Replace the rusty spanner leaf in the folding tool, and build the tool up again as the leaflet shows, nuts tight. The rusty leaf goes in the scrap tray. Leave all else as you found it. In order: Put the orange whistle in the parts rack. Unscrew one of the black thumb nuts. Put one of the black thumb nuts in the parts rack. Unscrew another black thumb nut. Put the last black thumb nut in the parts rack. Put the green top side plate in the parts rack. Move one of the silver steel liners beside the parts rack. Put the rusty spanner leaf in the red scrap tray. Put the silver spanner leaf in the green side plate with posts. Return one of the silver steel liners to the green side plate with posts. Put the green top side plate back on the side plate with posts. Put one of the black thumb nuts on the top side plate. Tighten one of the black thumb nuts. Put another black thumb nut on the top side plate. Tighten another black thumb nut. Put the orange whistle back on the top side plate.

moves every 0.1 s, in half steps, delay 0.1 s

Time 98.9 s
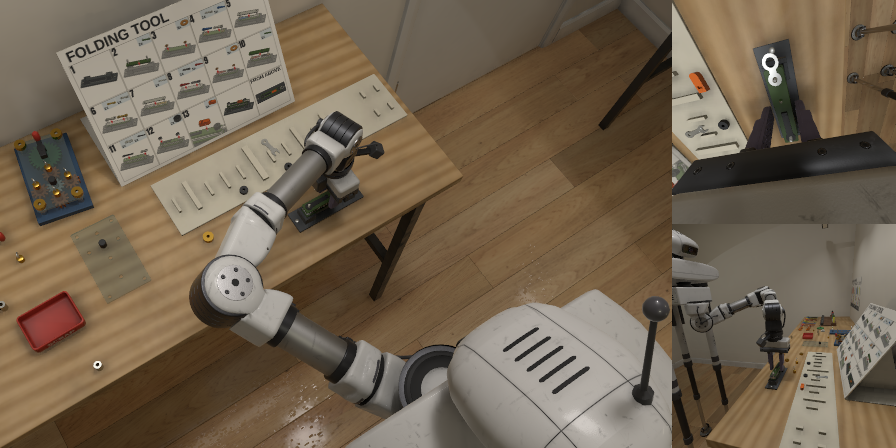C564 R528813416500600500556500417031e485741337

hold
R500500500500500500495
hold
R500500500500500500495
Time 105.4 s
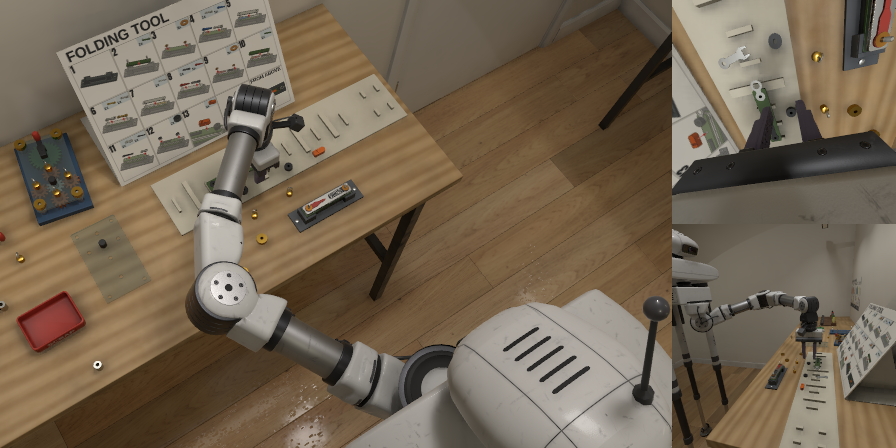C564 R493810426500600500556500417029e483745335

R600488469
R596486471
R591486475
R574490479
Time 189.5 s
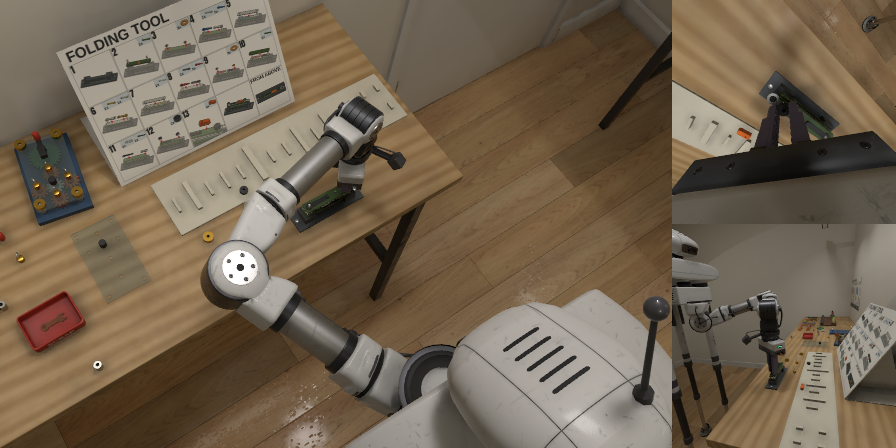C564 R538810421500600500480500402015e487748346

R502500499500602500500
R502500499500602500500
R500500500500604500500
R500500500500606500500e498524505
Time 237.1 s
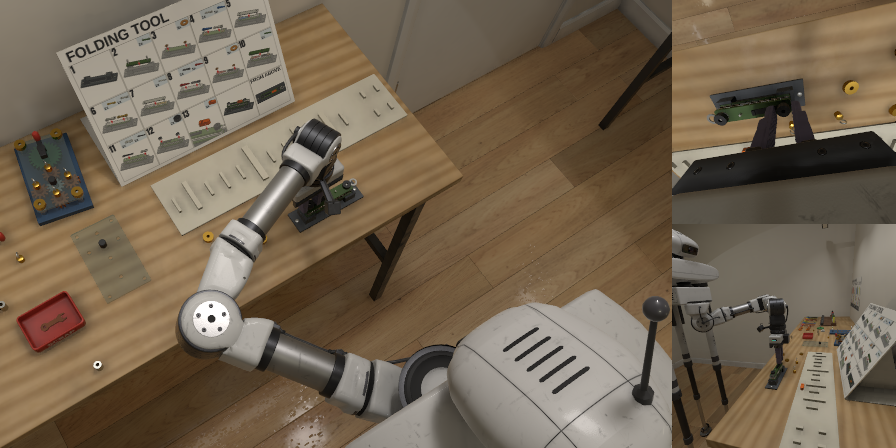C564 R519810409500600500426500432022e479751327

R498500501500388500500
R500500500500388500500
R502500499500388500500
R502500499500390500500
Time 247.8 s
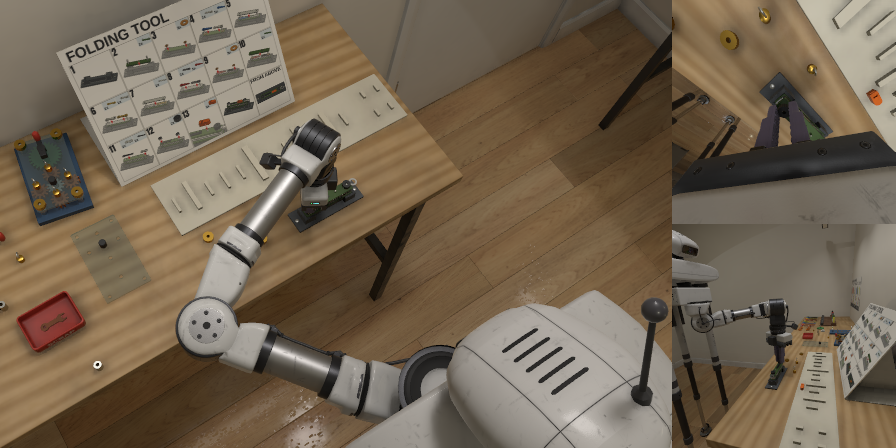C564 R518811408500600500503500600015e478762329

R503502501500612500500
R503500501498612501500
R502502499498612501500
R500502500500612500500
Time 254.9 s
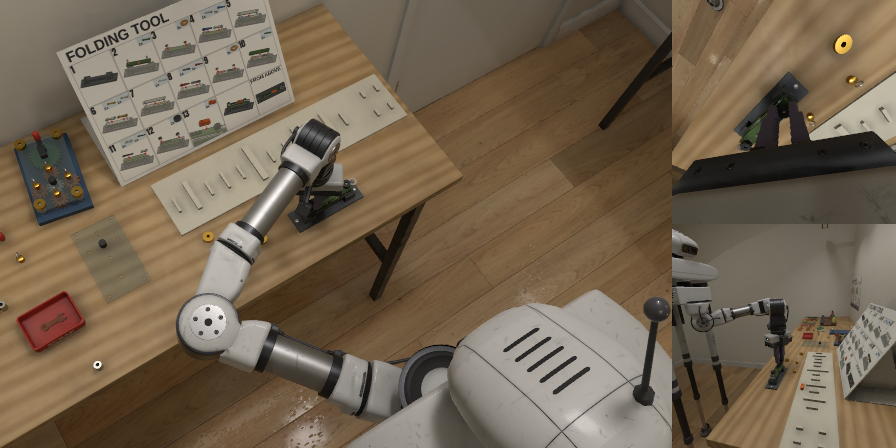C564 R519811408500600500402501520015e478759328

R501500502500610500500
R501500502500610500500
R501500504500604500500
R503500503500566500500
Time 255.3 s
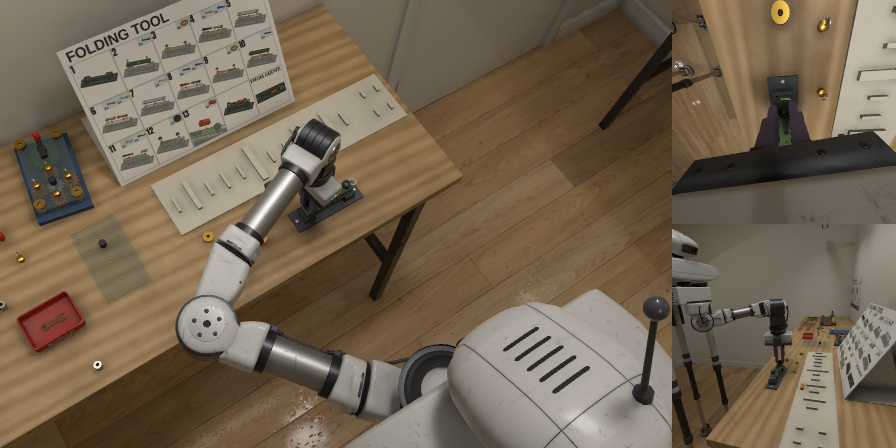C564 R519811408500600500439500580015e478760328

R503500501500526500500
hold
hold
hold
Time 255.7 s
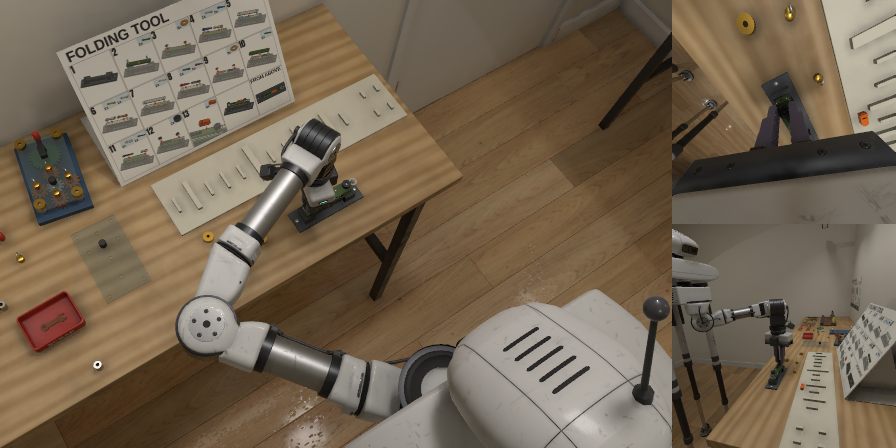C564 R518811408500600500466500594015e478761329

hold
R503500503502546499500
R503500503502592499500
R503500501500610500500e499520503
R503500501500604500500
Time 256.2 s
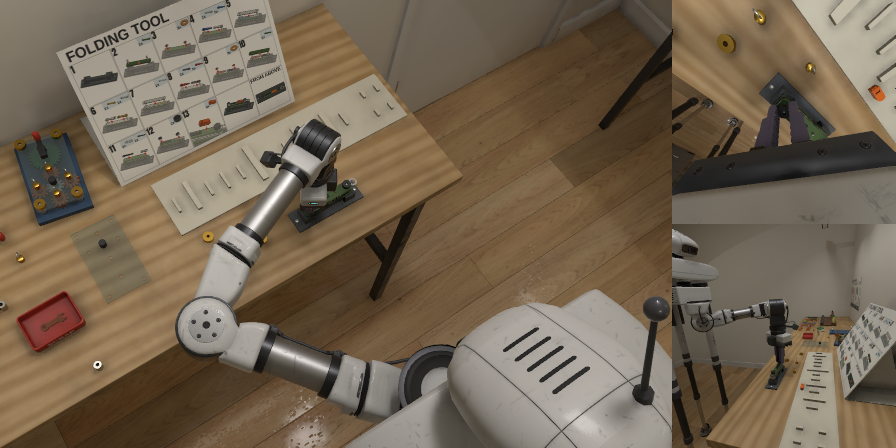C564 R518811408500600500508500600015e478762329

R503500501500566500500
R503500501500526500500
hold
hold
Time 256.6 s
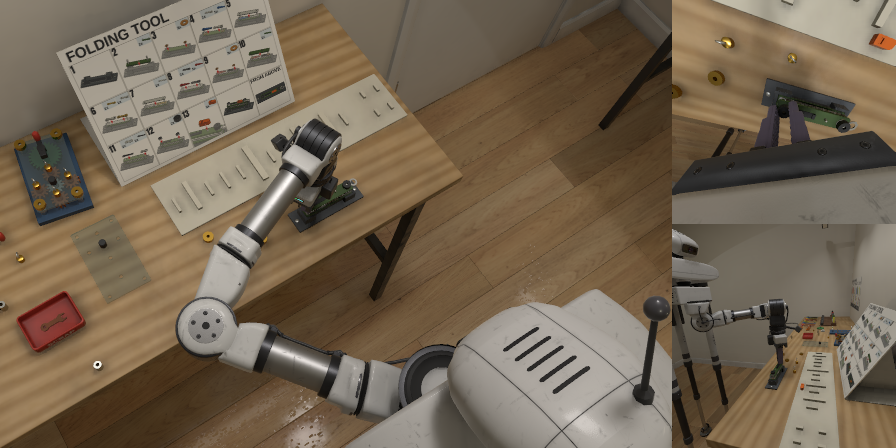C564 R518811408500600500546500589015e478764329

hold
hold
R502500499500528500500
R500500500500554500500
R500500500499564498500
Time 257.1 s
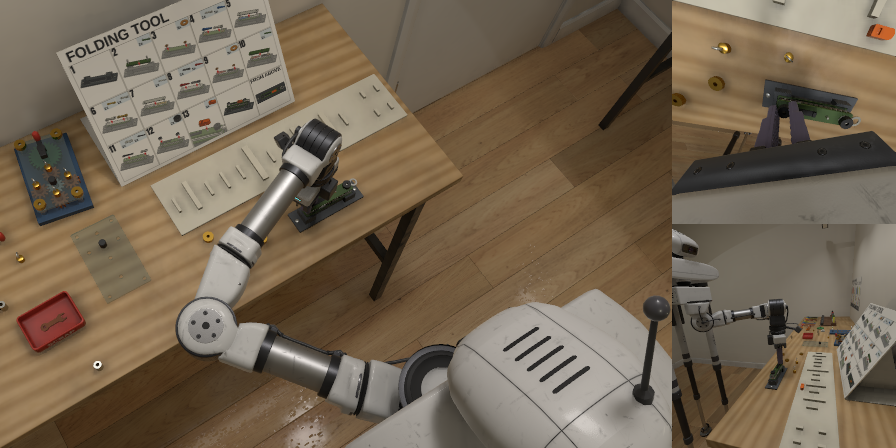C564 R518811409500600500557500582015e478764329

R500500500499560498500
R500502500500538500500
hold
R500500500500504500500
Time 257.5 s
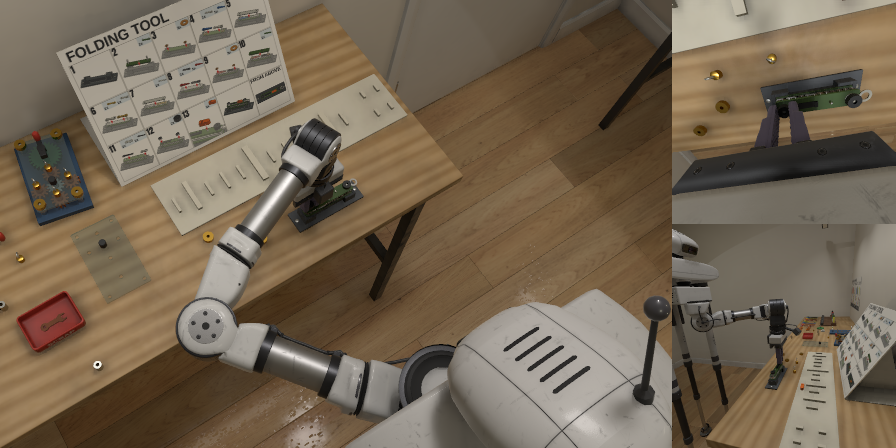C564 R518811409500600500581500559015e478765329

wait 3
R500500500500502500514
R500500500500502500507
hold
hold
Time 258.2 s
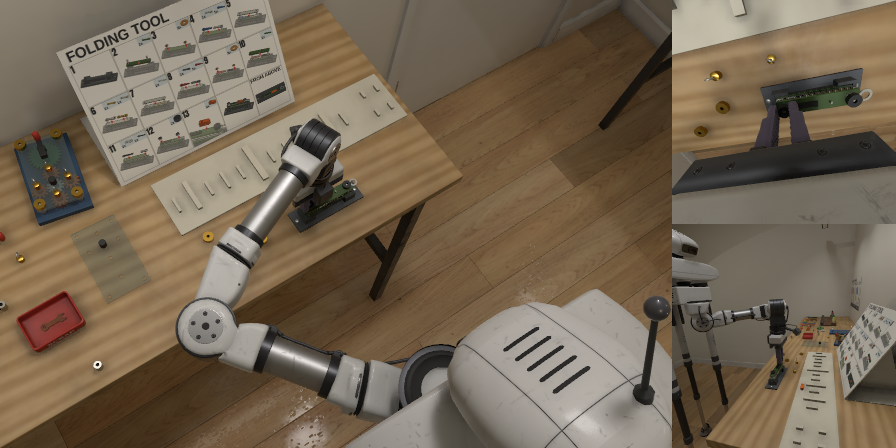C564 R518811409500600500581500558018e478765329

hold
hold
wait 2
R501490502
R501480504500498500505
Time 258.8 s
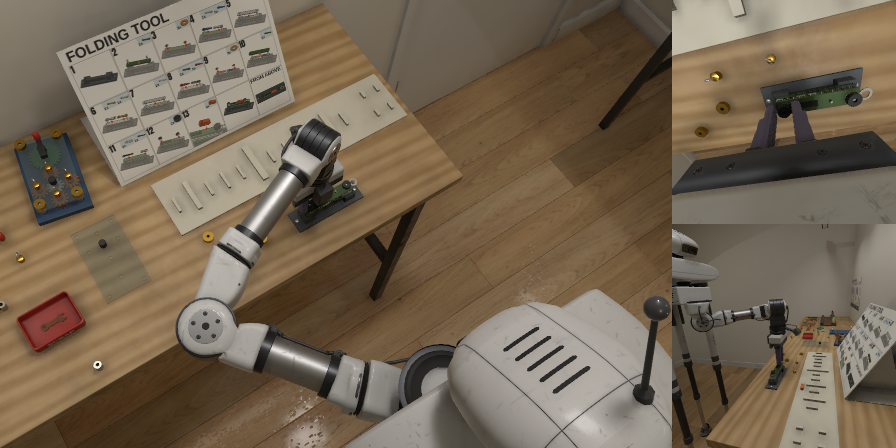C564 R518811409500600500582500558022e478765329

R501480508500486500500
R502486510500470500500
R501490514500442500500
R503492518500418500497
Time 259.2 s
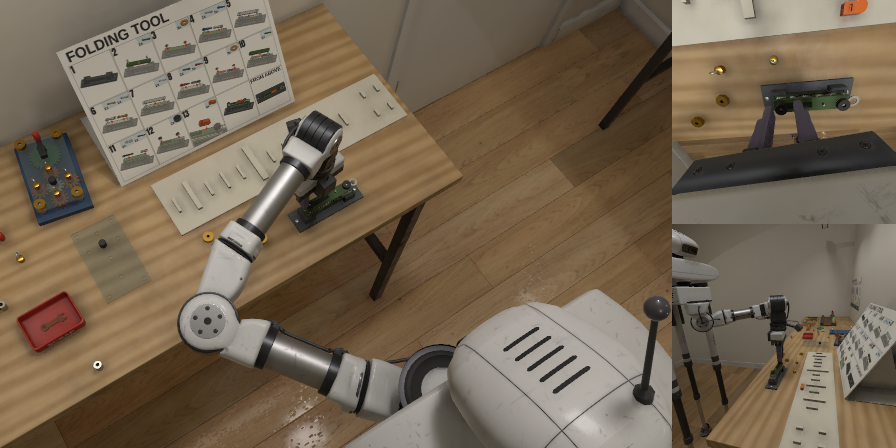C564 R519807411500600500571500571027e478763331

R503496525500406500500
R504500526500402500500
R504500526500402500500e509496522
R505500524500404500500e508496520
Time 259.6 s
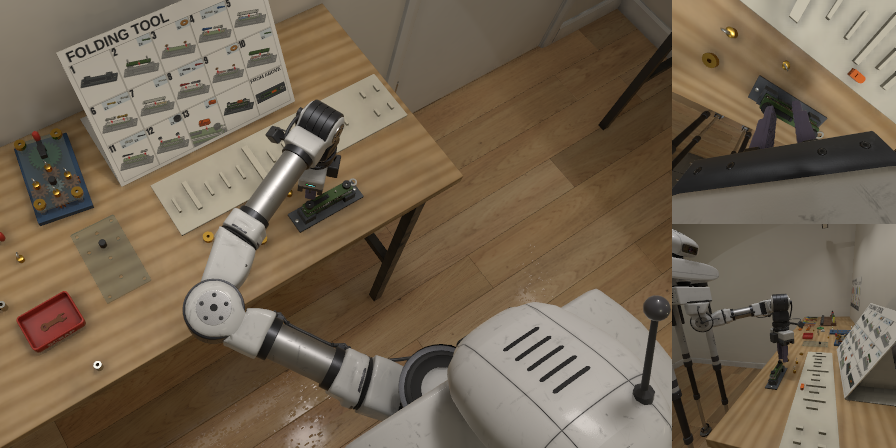C564 R519806415500600500508500600024e480759335

R504500526500404500500
R504498526501404502500
R504498526501404502500
R505498528500402500500
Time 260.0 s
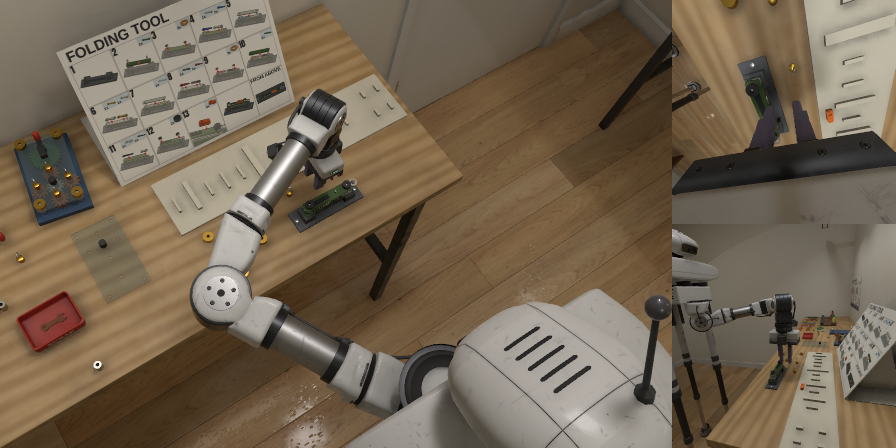C564 R521806421499600500440500580024e482757340

R504500526500402500500
R503500525500404500500
R503500525502404499500
R503502525503404501500
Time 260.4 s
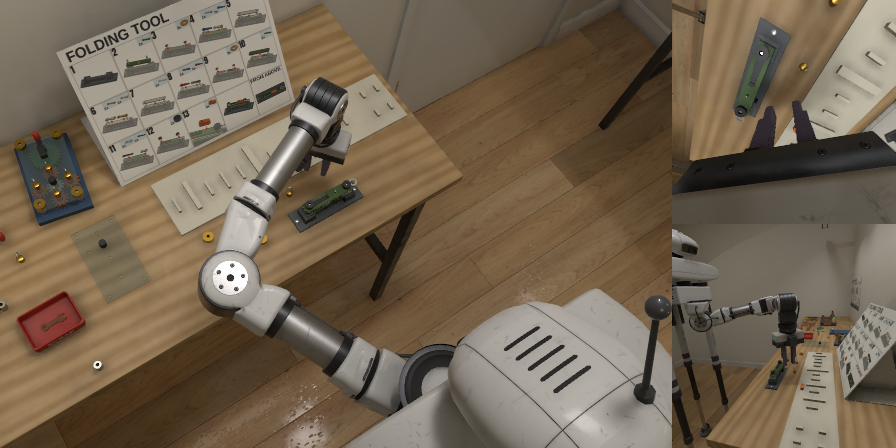C564 R522806427500600499402500520024e485754344

R501502525501402502500
R502498527500402500500
R503500529500404500500
R502500527500404500500e515496522
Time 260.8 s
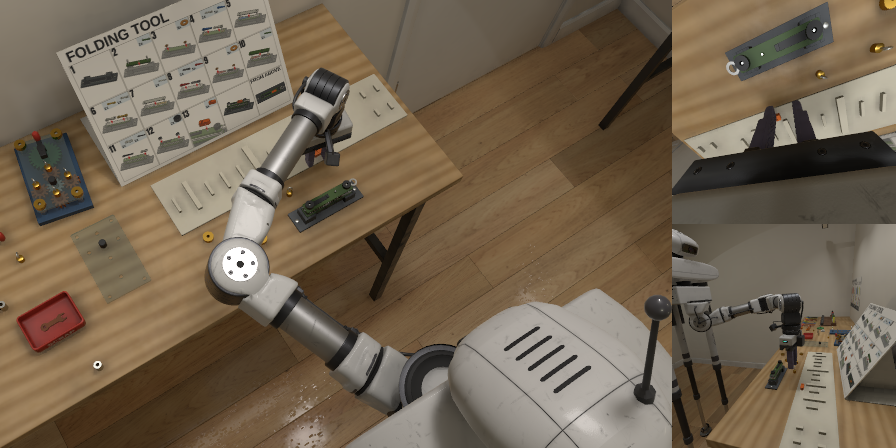C564 R523806433500600500414500449024e488751349

R504500526500404500500
R503498529500404500500
R503498529501402502500
R505498528501402502500
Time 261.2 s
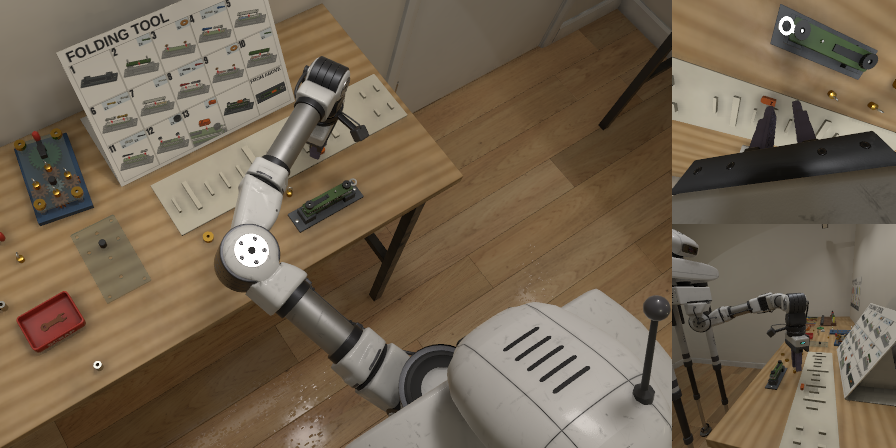C564 R523806439500600499469499405024e492750354

R505502524500404500500
R506504521500408500500
R504506516500422500500
R503510512502442499500
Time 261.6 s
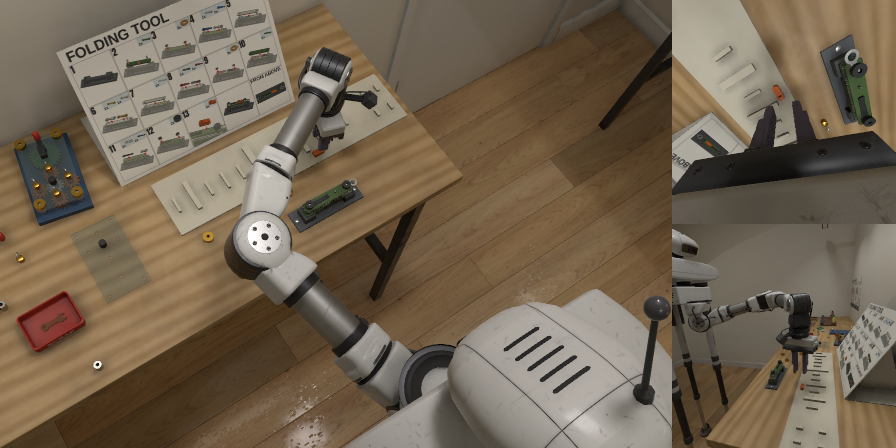C564 R524806445500600499537499407024e496747358

R500524506500470500500
R500534504500490500500
R500534504
R499528503
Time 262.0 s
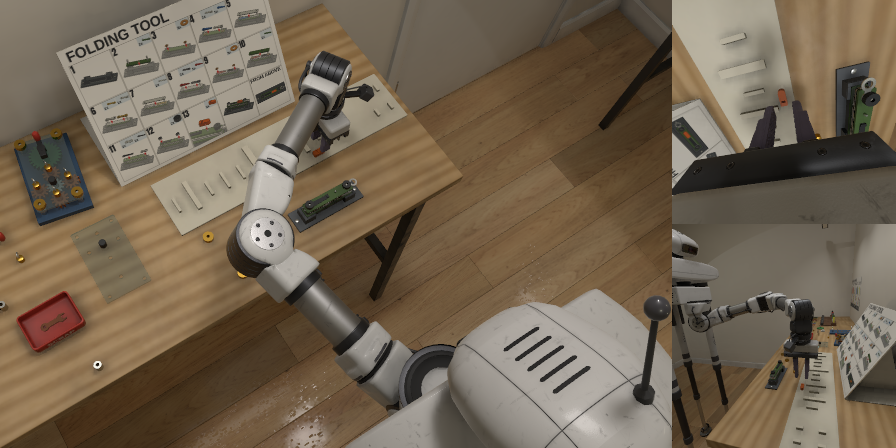C564 R524813446501600500555499417024e496749360

R500514500
R500504500
hold
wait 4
R500506500
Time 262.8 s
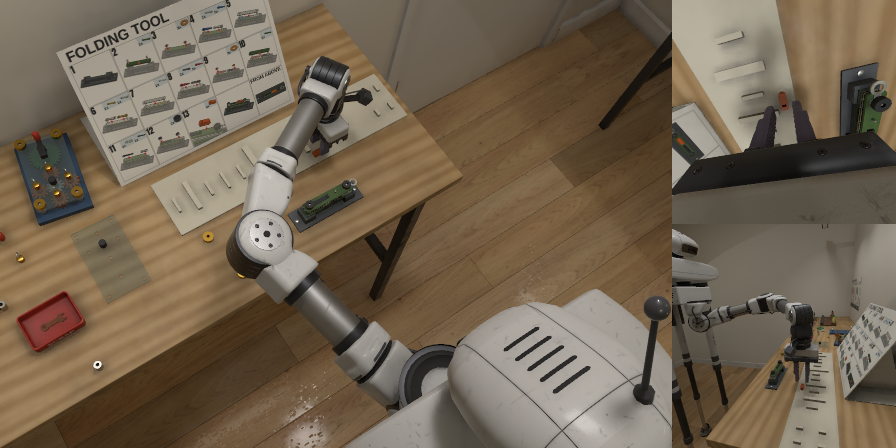C564 R524815446500600500555500417024e496750360

R500514500
R501522502
R501528504
R503524503
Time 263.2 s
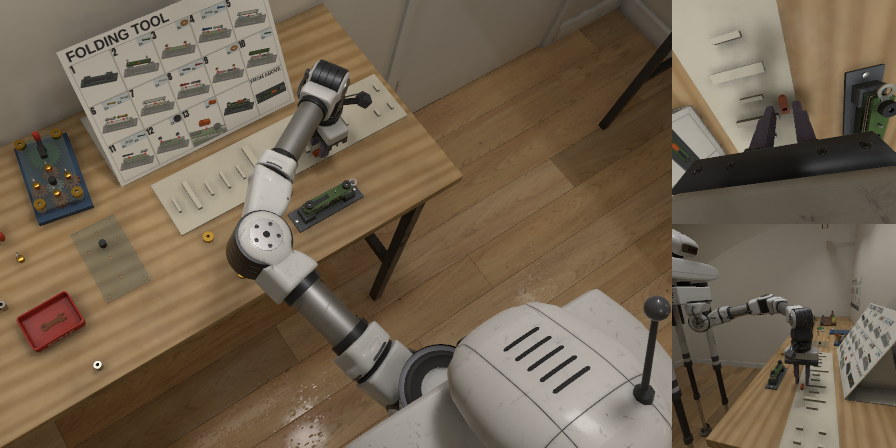C564 R524818447501600500555499417024e496751360

R503516501
hold
R500502500
R500500500500500500476
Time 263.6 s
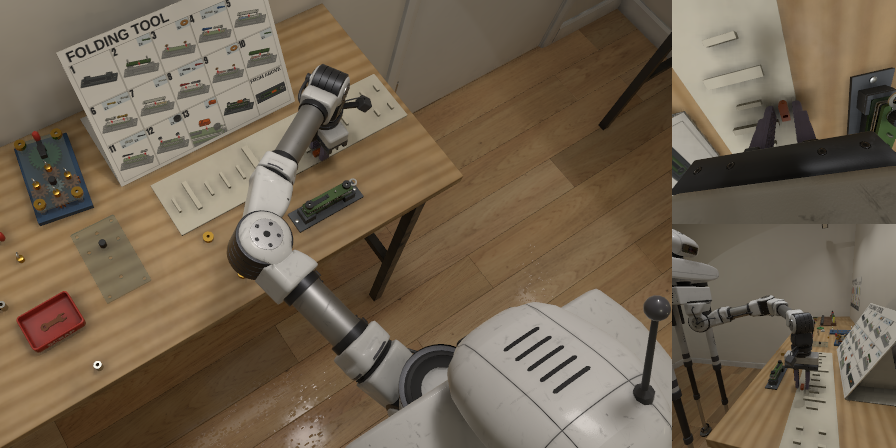C564 R524821447500600500555499417024e496753361

hold
hold
hold
hold
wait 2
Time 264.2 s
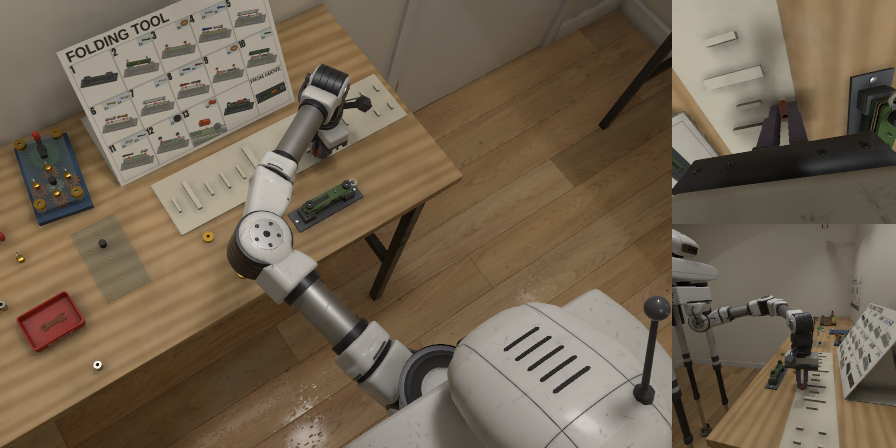C564 R524821447501600500555499417011e496753361

hold
R500490500
R500480500
R499464498
R501454491
R507460474
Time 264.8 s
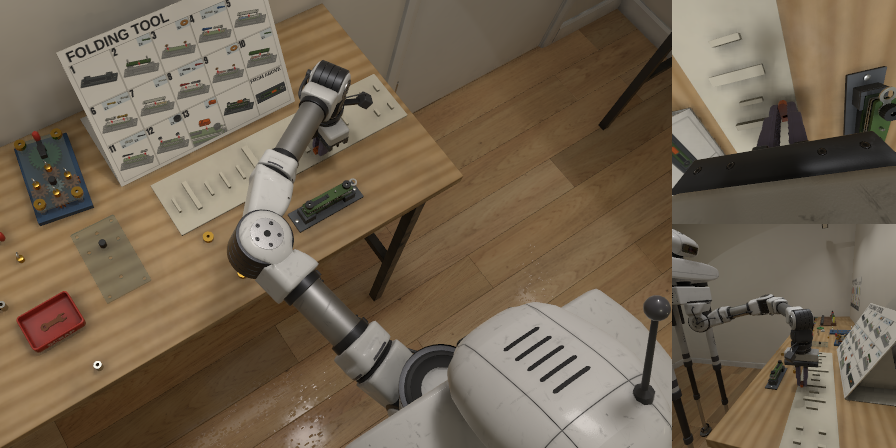C564 R524817447500600500555500417011e496751360

R515472455e481482469
R523476433e471484453
R529478415e469476443
R526480414e473472442
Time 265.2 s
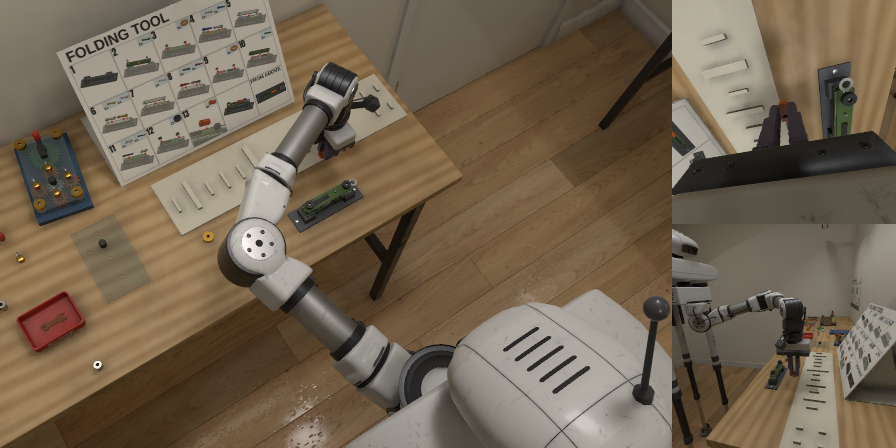C564 R528809435500600500555500417011e491745350

R521484423498498501500e478478449
R513494441
R508504460
R505514479499500498500
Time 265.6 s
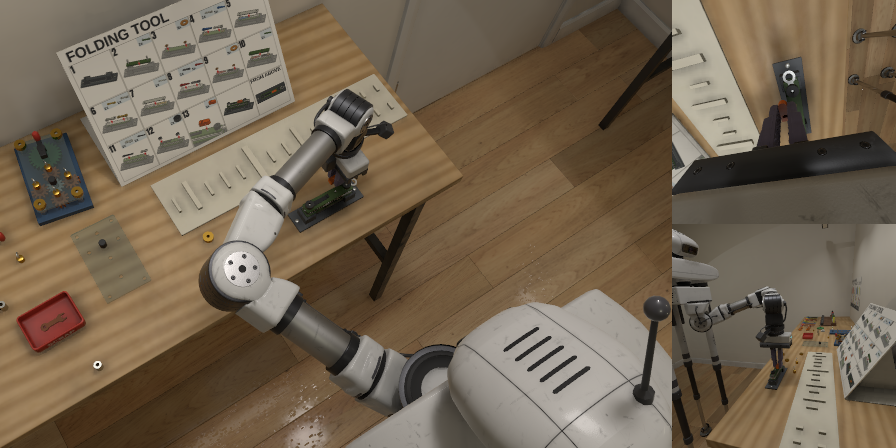C564 R532806421499600500556500417011e487742342

R501518491
hold
R500504500
hold
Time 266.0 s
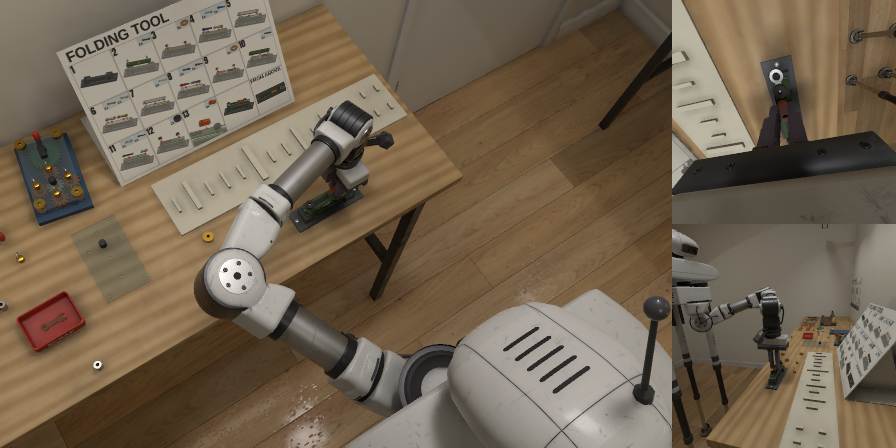C564 R532809418500600500556500417011e486743340

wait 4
R500502500
R499504498
R499504498
R498504501
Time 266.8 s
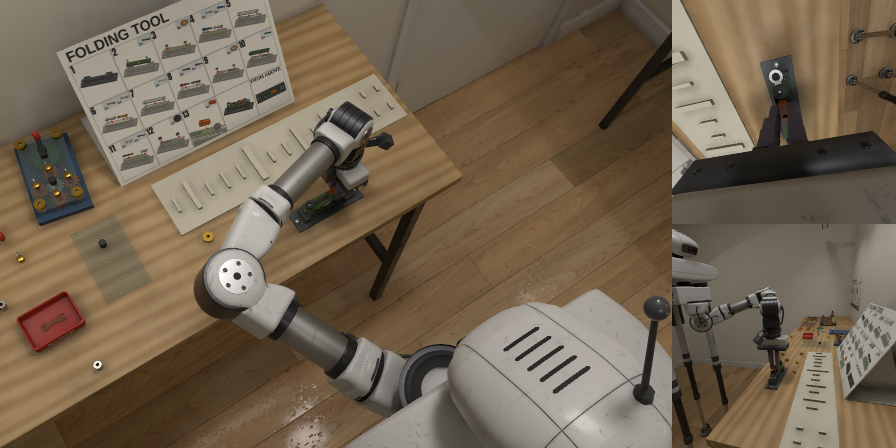C564 R532810418500600500556500417011e486743340

hold
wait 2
R497502499
R499502498
R500504500
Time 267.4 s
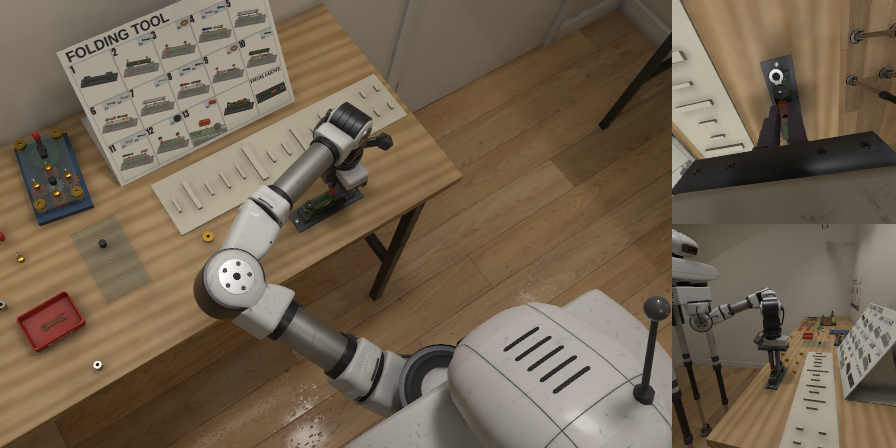C564 R532810418500600500556500417011e486743340

R500508500
R498512501
hold
hold
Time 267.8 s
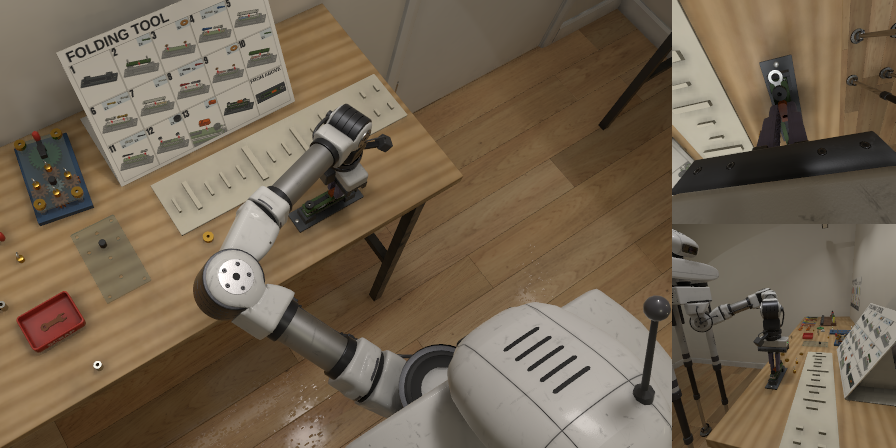C564 R532811418500600500556500417011e486744340

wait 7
R498502501
R500498500
R500496500
hold
hold
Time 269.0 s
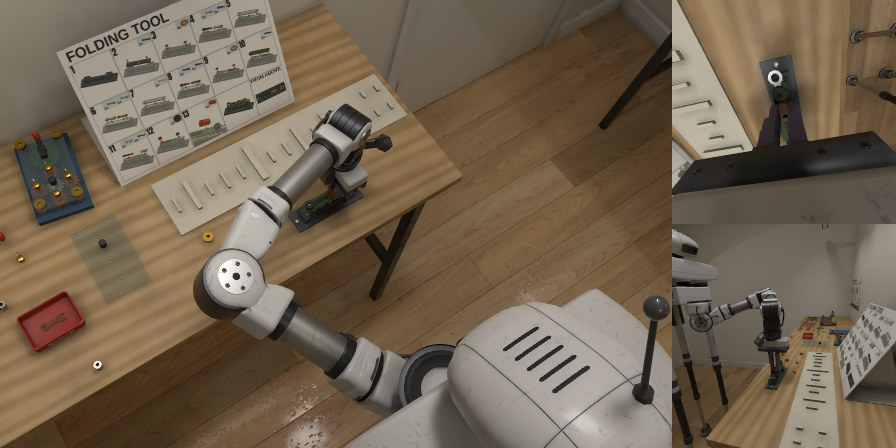C564 R532811418500600500556500417011e486743340

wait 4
R500502500
hold
R500502500
hold
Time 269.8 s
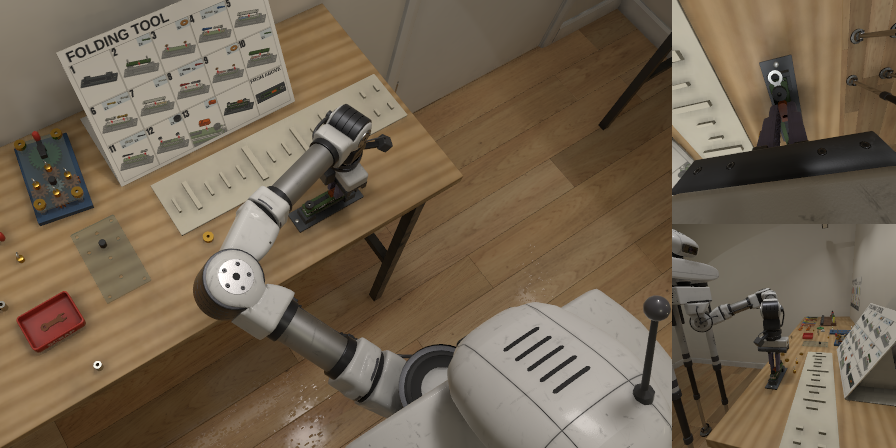C564 R532811418500600500556500417011e486743340

hold
R500502500500500500514
R500500500500500500513
hold
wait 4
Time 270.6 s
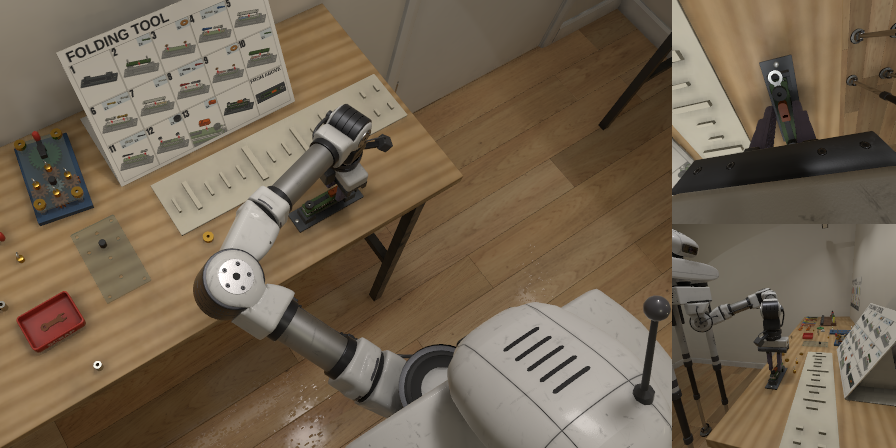C564 R532811418500600500556500417024e486743340

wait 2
R500492500
R502480499
R501464502
R499452503500500500536
R502442495
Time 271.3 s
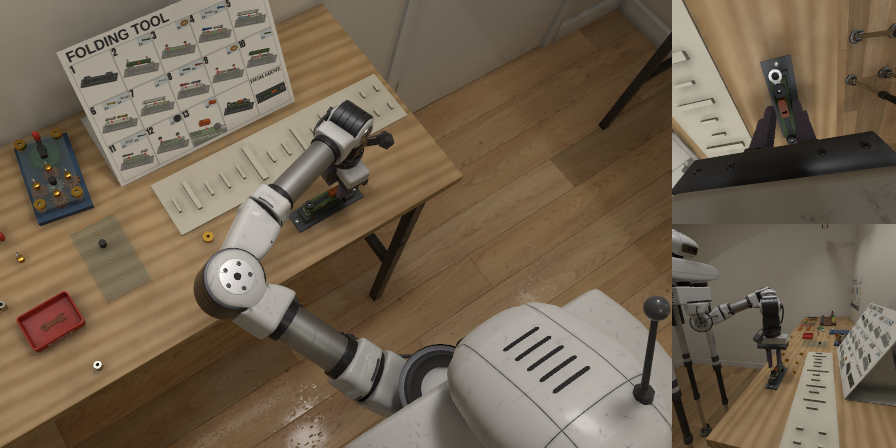C564 R532807418500600500556500417024e486741340

R507436484
R521430470
R530428460
R529434459
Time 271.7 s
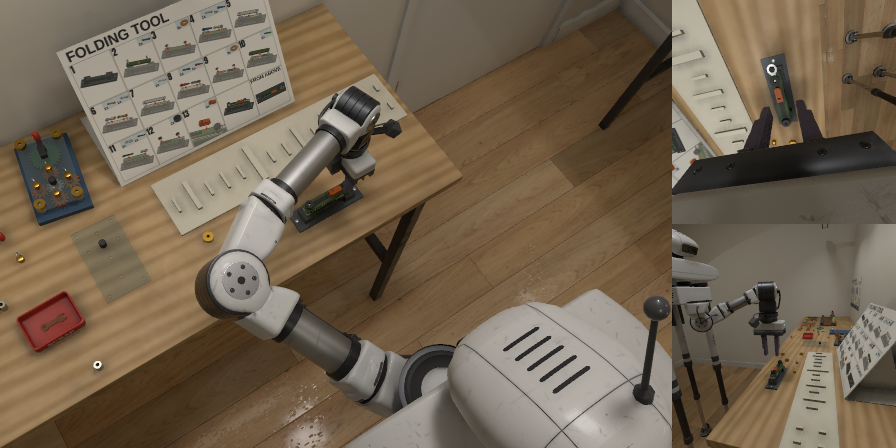C564 R534793415500600500556500417041e488734337

R522446463e503480480
R516464474e498496490
R509480484e497506499
R503492492e496508501
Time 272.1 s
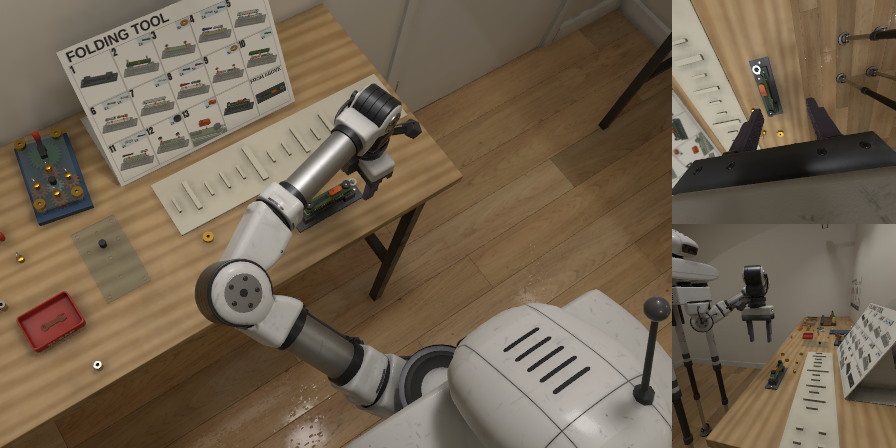C564 R539781407500600500556500417060e488729332

hold
R500500500
hold
hold
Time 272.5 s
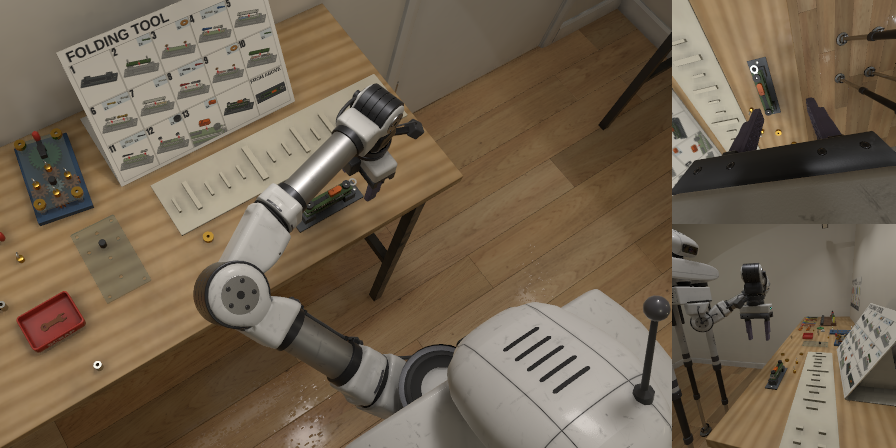C564 R540780406500600500556500417060e488730332

hold
hold
hold
hold
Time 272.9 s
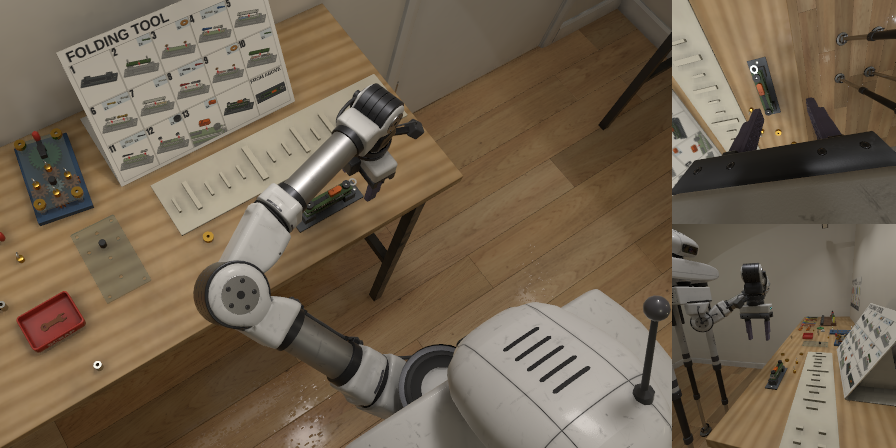C564 R540780406500600500556500417060e488730332

hold
hold
hold
hold
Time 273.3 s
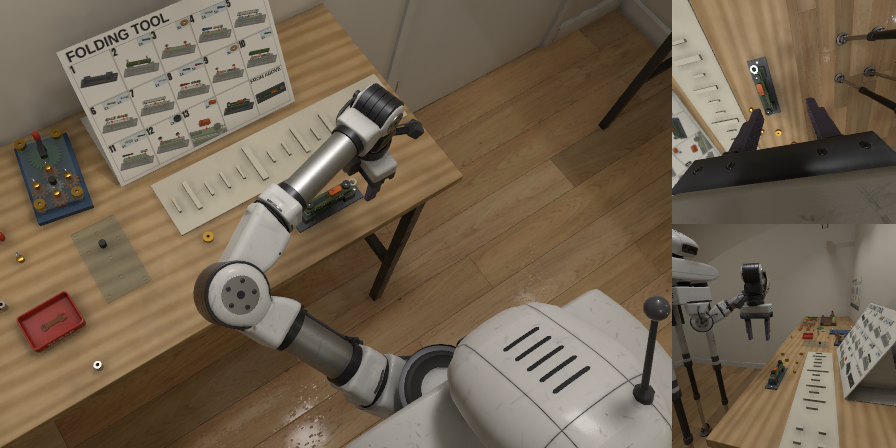C564 R540780406500600500556500417060e488730332

done
